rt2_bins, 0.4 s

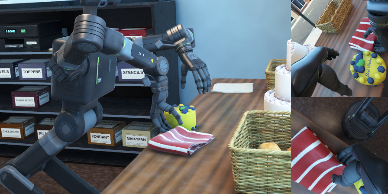R 463 -216 842, 70 -5 -71, -71 5 -71, 46, tips 15 16 124, 21 77 125, 4 77 125, -12 78 121, -27 80 109. L 490 -43 943, 0 0 -100, -77 64 0, 96, tips 16 12 123, 21 -106 124, 4 -106 125, -13 -107 122, -28 -103 103. Camera 900 -1663 1315, -34 91 -23, 94 33 -6

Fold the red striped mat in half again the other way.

0 127 128 126 129 134 128 161 128 132 128 128 124 128 128 124 128 128 124 128 128 123 128 128 128 128 128 128 128 0 128 128 128 128 128 128 128 128 128 128 128 128 128 128 128
